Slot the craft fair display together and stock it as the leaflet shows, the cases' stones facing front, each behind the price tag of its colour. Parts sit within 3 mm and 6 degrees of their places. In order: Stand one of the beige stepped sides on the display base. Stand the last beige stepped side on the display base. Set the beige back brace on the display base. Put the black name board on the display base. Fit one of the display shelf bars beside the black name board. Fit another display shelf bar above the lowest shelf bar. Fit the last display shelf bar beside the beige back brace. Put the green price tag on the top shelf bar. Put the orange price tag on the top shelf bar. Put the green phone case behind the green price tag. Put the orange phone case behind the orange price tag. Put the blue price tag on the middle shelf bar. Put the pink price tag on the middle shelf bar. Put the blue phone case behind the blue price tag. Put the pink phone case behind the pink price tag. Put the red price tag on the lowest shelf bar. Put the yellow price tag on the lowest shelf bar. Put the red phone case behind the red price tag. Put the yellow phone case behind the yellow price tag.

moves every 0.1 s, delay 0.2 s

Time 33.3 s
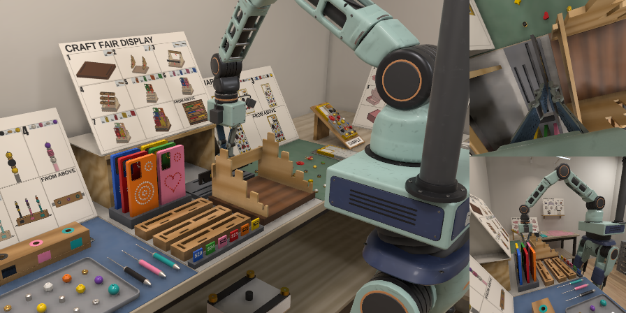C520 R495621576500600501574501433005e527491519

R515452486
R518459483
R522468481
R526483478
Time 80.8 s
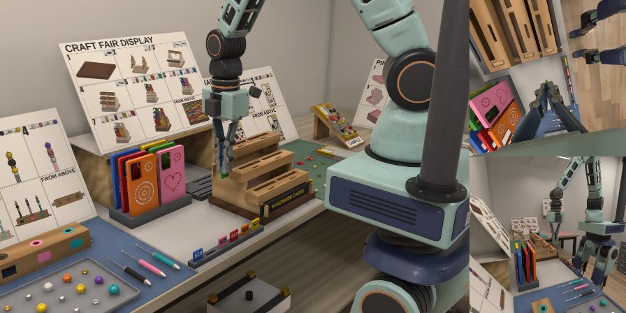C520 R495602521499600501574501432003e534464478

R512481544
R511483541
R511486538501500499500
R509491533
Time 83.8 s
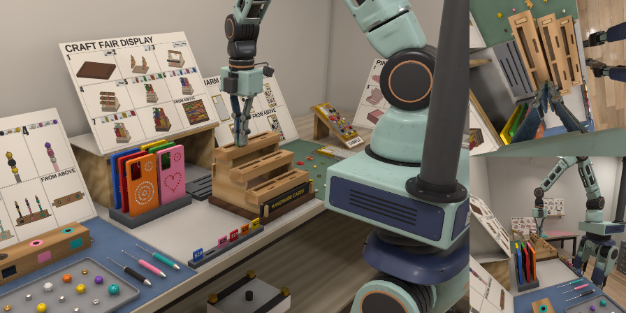C520 R504597553500600502573501432003e534468494

hold
hold
R501492500
R500479500
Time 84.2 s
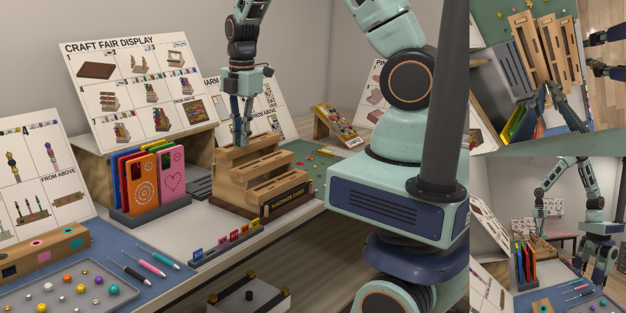C520 R504598553500600502573501432014e534468494

R501475495
R502482485
R503495475
R503505469
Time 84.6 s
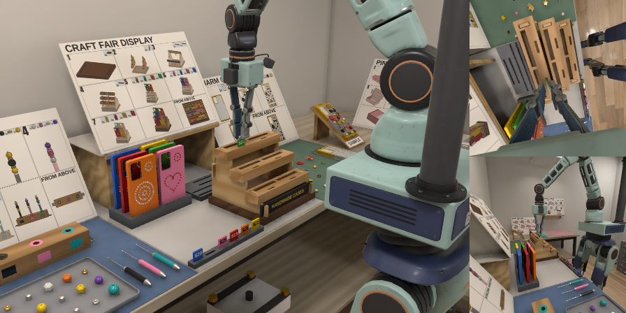C520 R505590551500600502573502432014e539464489

R502514466
R501521463500499499500
R501527462
R501530461499499500500
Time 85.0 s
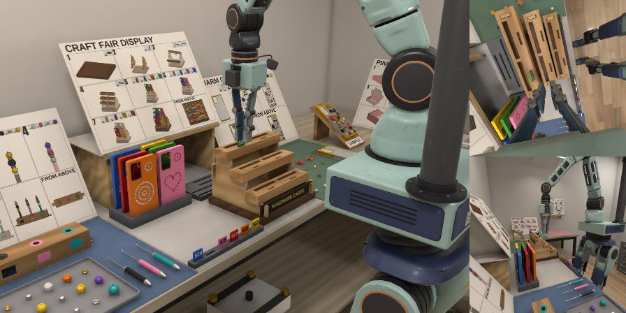C520 R506593538500600502573502432014e541462483

R501533462
R501534463
R500534465
R500533467
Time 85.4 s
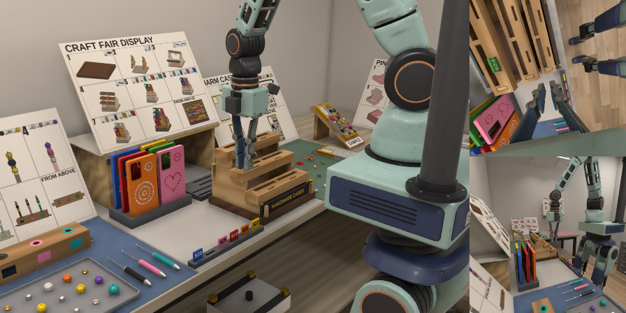C520 R506605523501600502574501433014e537463482

R500530471499499500500
R500528474
R500523482
R500516492
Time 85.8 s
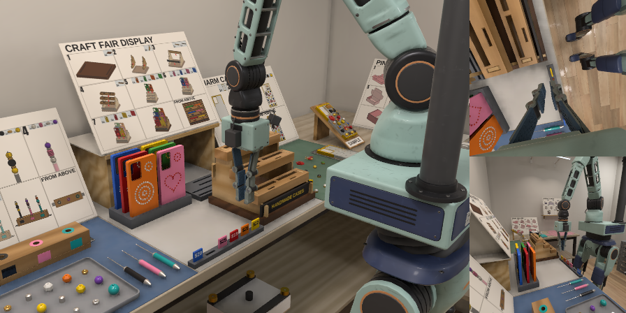C520 R506619509501600502574500433014e528469481

R500510499
R500506501
hold
R500501500
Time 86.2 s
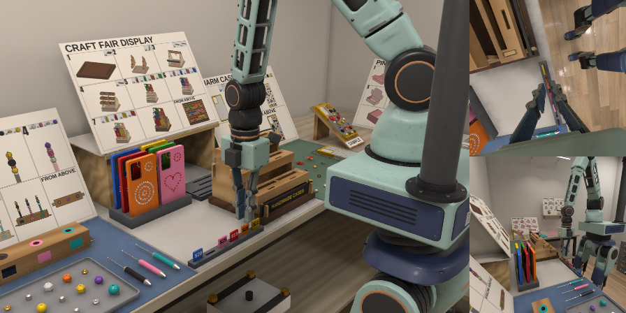C520 R506628504501600501575500433014e523474484

hold
hold
hold
R500503499501501500500
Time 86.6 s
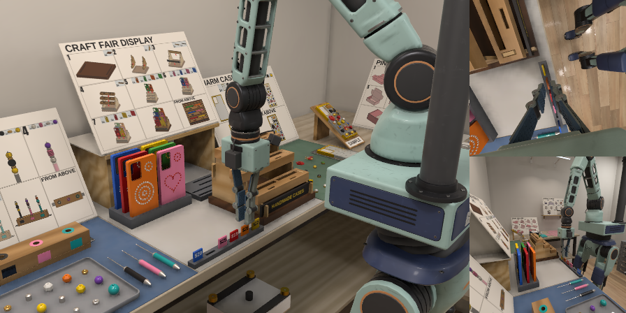C520 R506628504501600501575500433014e523474485

R500507499502501501500
R500509499
R500509501
R499509500
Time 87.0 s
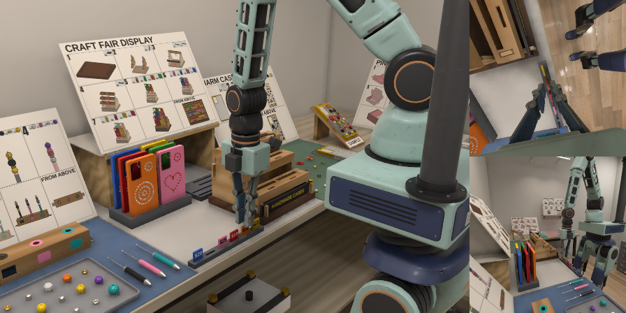C520 R506630504500600503574502433014e522475485

R500509500
R500507500
R500504500
hold
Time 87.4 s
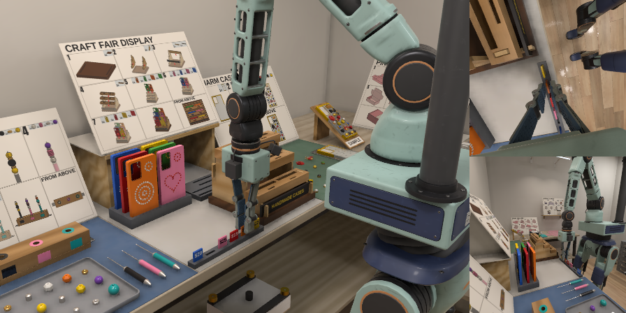C520 R506634504500600503574502433014e519478488

hold
R500500500500500500486
hold
hold
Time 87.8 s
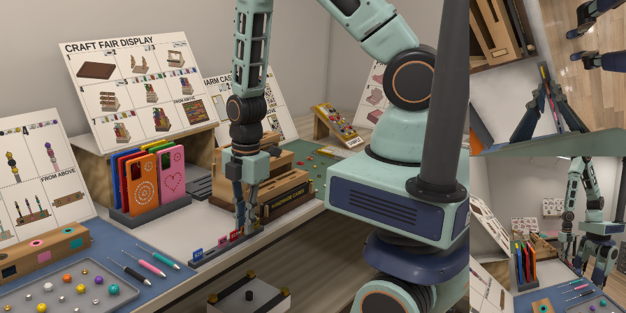C520 R506635504500600503574502433014e519479489

hold
hold
hold
R500499500
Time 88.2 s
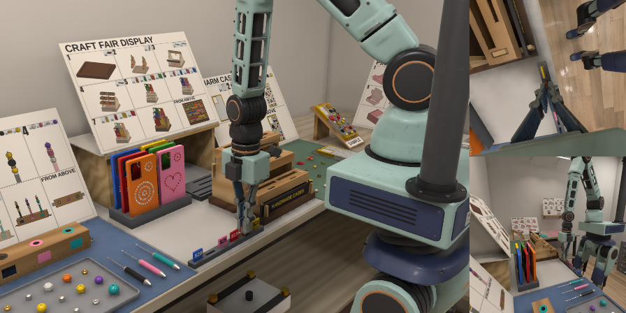C520 R506635504500600503574502433003e519479489

R500490500
R500481501
R497474505
R495472511
R498471521
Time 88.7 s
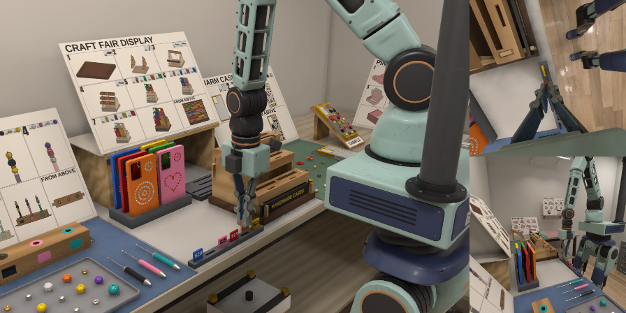C520 R505629504500600503574502433003e521475486

R504470530
R509470537
R511471541
R512473543499500499500
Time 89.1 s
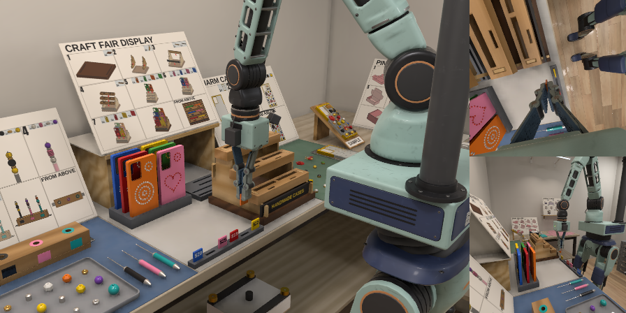C520 R506614517499600502574502433003e532466482

R512474546
R512476548
R512476549
R512478549
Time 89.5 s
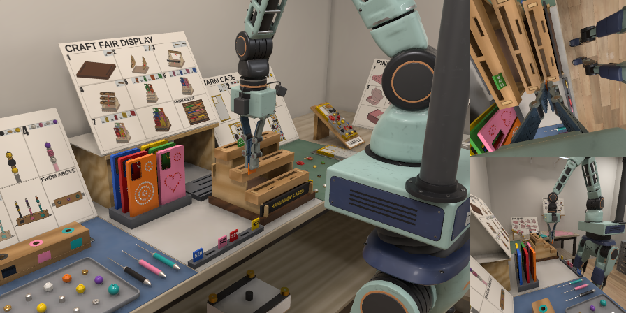C520 R512602536500600501574501433003e539464488

R512479549
R511481547500501500500
R509484544
R507488538500500500500
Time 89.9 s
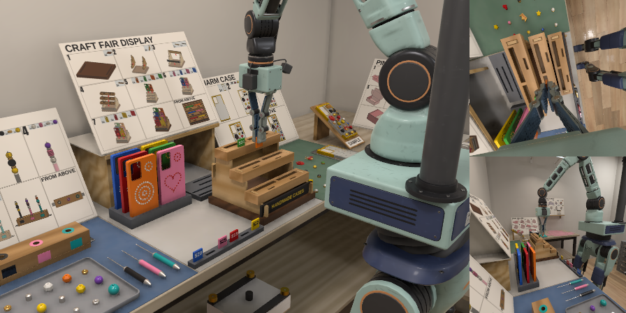C520 R517593557500600501574500432003e541465495

R506492530
R504500517
R501507505
R500508500
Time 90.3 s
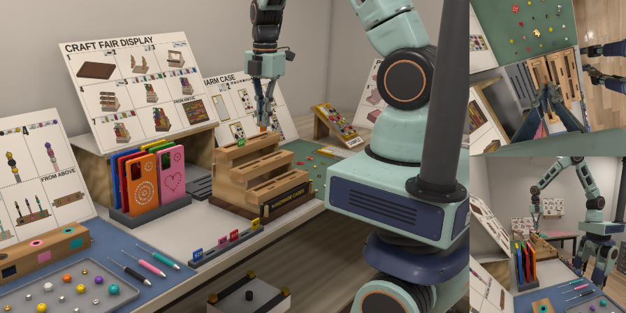C520 R520589570501600500574500432003e541467501

R500505499
R500502500
R500501500
hold
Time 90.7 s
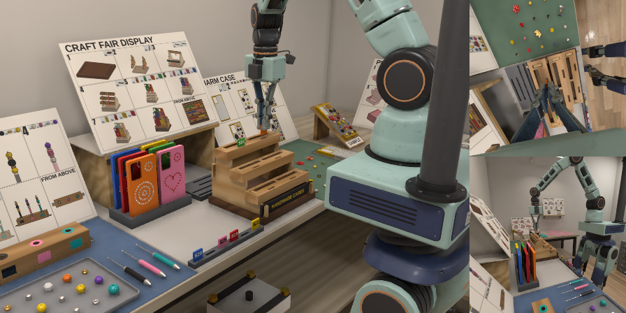C520 R520592570501600501574500432003e540469503

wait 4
R500501500500500499500
R500503500
R500505500
R500506500
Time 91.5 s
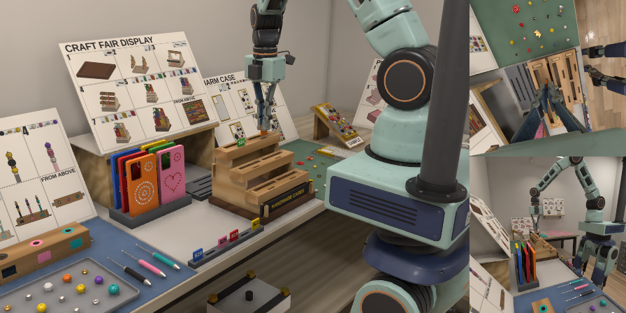C520 R520593570501600501574500432003e540469503

R500507499
R500507499
R500507500
R500506501
